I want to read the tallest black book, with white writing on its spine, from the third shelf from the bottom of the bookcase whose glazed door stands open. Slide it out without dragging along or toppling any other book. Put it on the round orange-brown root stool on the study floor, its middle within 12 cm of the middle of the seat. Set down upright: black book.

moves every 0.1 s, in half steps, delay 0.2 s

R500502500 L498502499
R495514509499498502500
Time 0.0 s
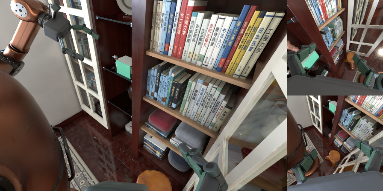C537 R503557275499561580587461530138e502591175 L443552406586550497475538411138e328585415

R487508521497494503493
R472504544494488507500
R455500566491482508486 L499514502
R440500589492476512500
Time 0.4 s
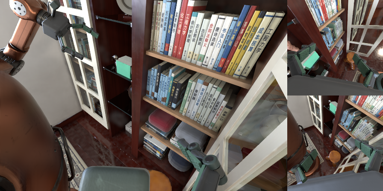C537 R501557278497562579587463533134e504588175 L443553406586551497475538411138e328585415

R430502609495474515490e568392531
R429508619502474521500e561404535
R432514624510476528490e547420533
R446522618518480532500
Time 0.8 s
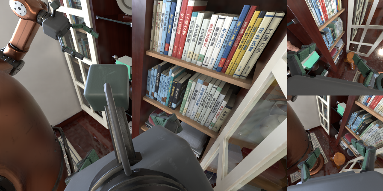C537 R492555294482564575584471546117e515571179 L443553406586551497475538411138e328585415

R462528606525486536491
R482534590530494538500
R498536577534500541493
R501504502500500500500 L504502501
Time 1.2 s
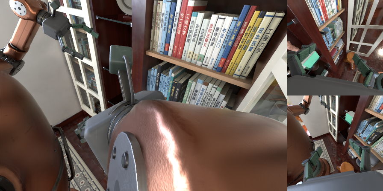C537 R484556309466555576583479552105e520564183 L443553406586550497475538411138e328585415

L502502499
hold
hold
hold
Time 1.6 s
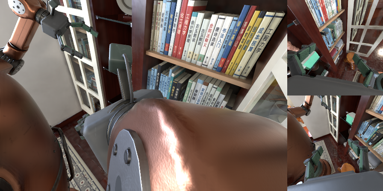C537 R484555308466555576583480552100e521563184 L443551406586550497475538411138e329584416

R499504502
R491504502
R485504502
R483512501
hold
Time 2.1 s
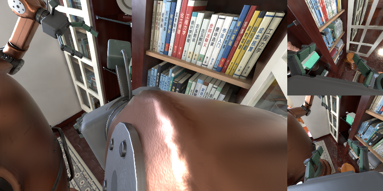C537 R483553309466555576583480552100e521562185 L443551406586551497475538411138e328584416

L498512499
hold
L499514502
R499500498
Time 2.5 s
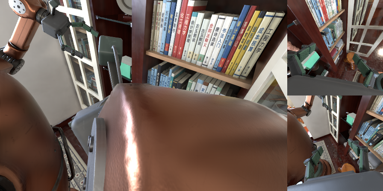C537 R481553309466555576583479552100e521562185 L443551406586551497475538411138e328584416

R495494488498502499500
R493486475496506499500 L498514499
R490480457494510500500
R485470439494514500500
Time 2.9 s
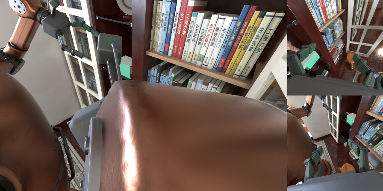C537 R481552308466555576583480552100e521562185 L443551406586551497475538411138e328584416

R481458423491518502500
R479454417489520501500
R478456418489520501500
R482464428490516499500e496474499
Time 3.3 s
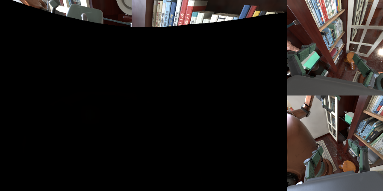C537 R479545298473558577587482545100e520563184 L443551406586551497475538411138e328584416

R485476445492512500500e499478498
R490488464
R493500481496504501500
hold
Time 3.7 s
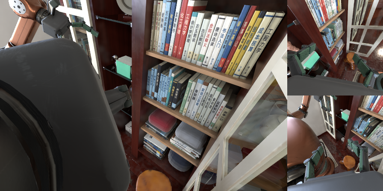C537 R476537287480561576591483538100e520560184 L443551406586551497475538411138e329585416

R497510497
hold
hold
R500514500
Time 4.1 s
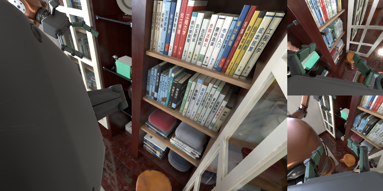C537 R476536285480563576592484537100e520559184 L443551406586551497475538411138e329584416

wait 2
R500518500
R499522502
R498526501
hold
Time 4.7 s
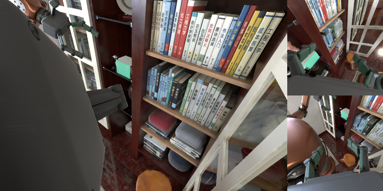C537 R476536285480563575592484537100e520559184 L443551406586551497475538411138e329584416

hold
hold
R500514500
hold
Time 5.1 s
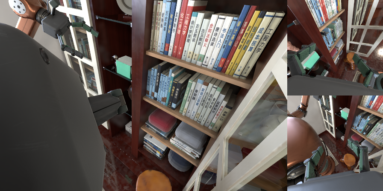C537 R476537285480563575592484537100e520560183 L443551406586551497475538411138e329584416

hold
L514520502504500495500
L530528505505498489493
L558542509510498480500
L580552511515498471487
L597562510520498462500
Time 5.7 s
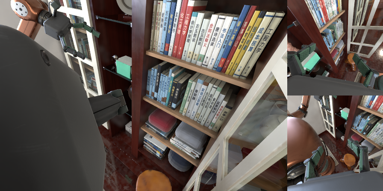C537 R476537285480563575592484537100e520560183 L447553407588547499477541412134e330588415

L604566508521498456492
L602568507521498452500
L597566504521498452490
L588568499519498451500e544638409
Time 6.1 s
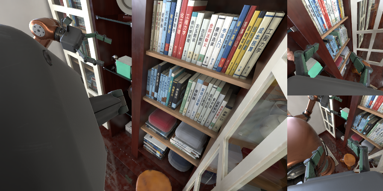C537 R476537285480563575592484537100e520560183 L463561408596527503488554417119e337605410

L580566497519498451490
L571564492515498450500
L563562492510494451490
L554558493505492454500
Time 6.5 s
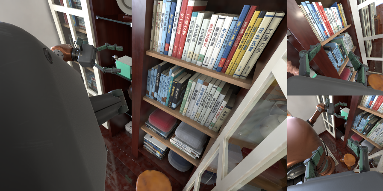C537 R476537285480563575592484537100e520560183 L477569408600500505504563422105e344625396

L547554495500490458489
L540550497490488462500
L538546499481488465489
L534540504469490470500
